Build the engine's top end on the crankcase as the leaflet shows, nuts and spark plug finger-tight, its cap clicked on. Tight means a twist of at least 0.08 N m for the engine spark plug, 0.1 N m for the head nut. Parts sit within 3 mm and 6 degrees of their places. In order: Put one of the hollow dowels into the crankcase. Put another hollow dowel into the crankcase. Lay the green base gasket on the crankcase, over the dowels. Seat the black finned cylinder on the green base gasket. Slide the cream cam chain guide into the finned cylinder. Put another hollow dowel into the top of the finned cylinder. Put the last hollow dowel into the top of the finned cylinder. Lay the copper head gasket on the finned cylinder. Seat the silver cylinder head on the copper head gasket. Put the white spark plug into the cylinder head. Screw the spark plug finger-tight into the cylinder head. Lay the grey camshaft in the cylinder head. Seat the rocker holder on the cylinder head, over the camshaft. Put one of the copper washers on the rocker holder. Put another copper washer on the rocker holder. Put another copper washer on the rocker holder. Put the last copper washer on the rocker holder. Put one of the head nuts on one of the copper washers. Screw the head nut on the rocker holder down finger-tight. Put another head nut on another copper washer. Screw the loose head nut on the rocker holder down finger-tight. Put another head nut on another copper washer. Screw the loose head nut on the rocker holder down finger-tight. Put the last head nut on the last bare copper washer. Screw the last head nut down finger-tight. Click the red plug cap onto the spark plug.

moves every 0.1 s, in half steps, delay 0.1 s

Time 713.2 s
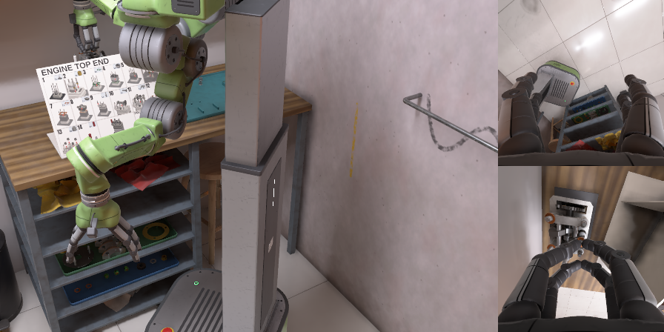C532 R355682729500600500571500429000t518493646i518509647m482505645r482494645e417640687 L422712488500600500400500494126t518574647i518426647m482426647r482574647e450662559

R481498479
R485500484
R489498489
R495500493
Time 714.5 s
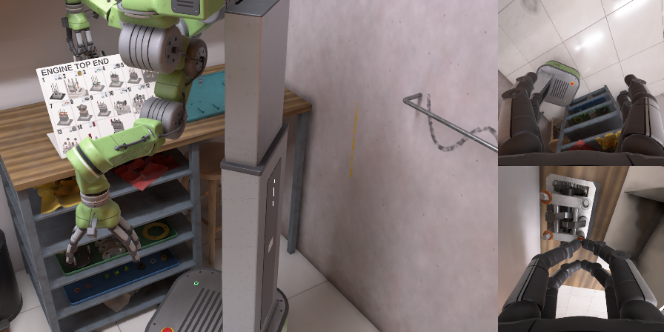C532 R350684725500600500571500429000t518493646i518509647m482505645r482494645e414640685 L422712488500600500400500494126t518574647i518426647m482426647r482574647e450662559

hold
Rt500509497i500486494m500491496r500509496
Rt500503498i500493496m500498498r500503498
Rt500497500i500501499m500505501r500496501
Rt500494500i500504499m500507501r500493501
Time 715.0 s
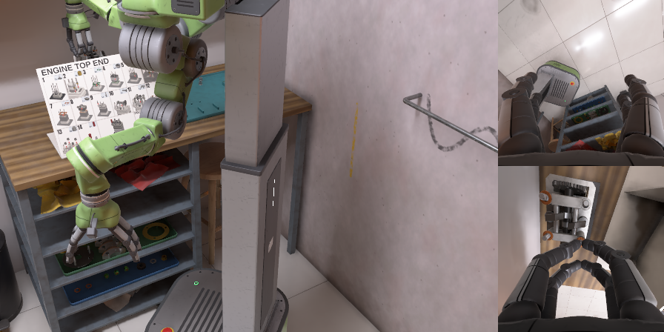C532 R350684725500600500571500429000t518492647i518509647m482506645r482494645e414640685 L422712488500600500400500494126t518574647i518426647m482426647r482574647e450662559

Rt500494500i500505500
Rt500496501
Rt500499500
hold
R500494496
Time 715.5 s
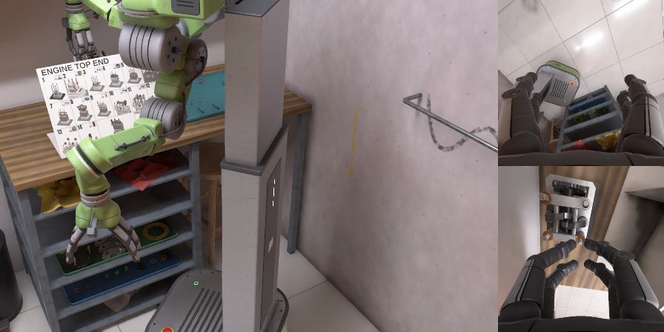C532 R350684725500600500571500429011t518486647i518513647m482512647r482487646e414640685 L422712488500600500400500494126t518574647i518426647m482426647r482574647e450662559

R500488489
R497488475
R492494458
R488502447
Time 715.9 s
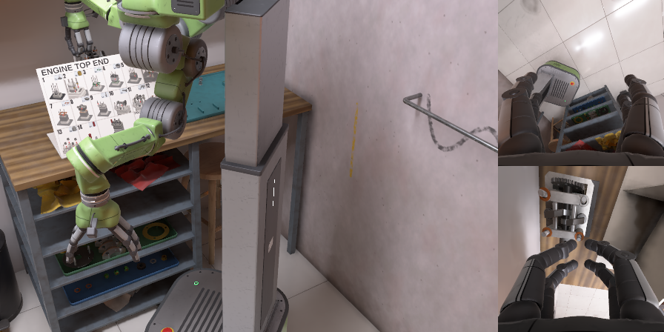C532 R350683723500600500571500429011t518487647i518513647m482513647r482487646e414639684 L422712488500600500400500494126t518574647i518426647m482426647r482574647e450662559

R489510444
R489514451
R492514464
R496510478
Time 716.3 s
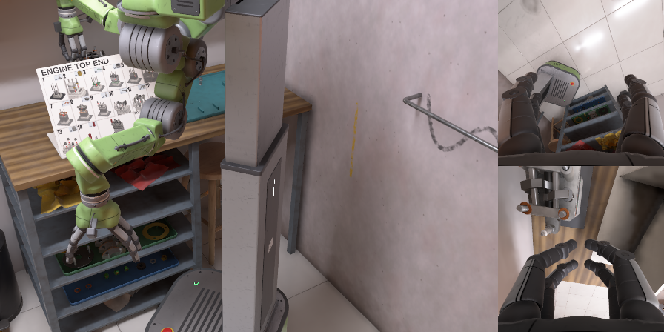C532 R347684712500600500571500429011t518487647i518513647m482513647r482487646e413642678 L422712488500600500400500494126t518574647i518426647m482426647r482574647e450662559

hold
hold
R504498499
hold
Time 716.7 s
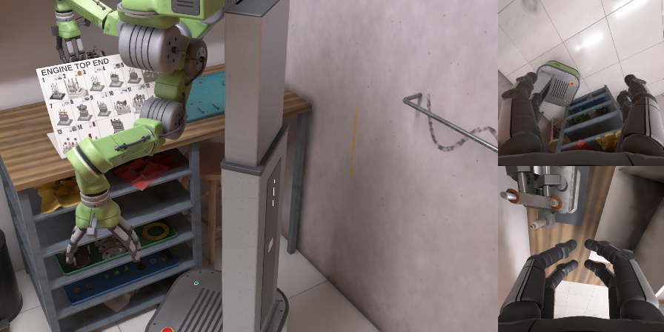C532 R346686709500600500571500429011t518487647i518513647m482513647r482487646e413643676 L422712488500600500400500494126t518574647i518426647m482426647r482574647e450662559

hold
R502496506494504507500t500501500i500499500
R501494514487506511500
R504490526479510519500
R508482538474512525500
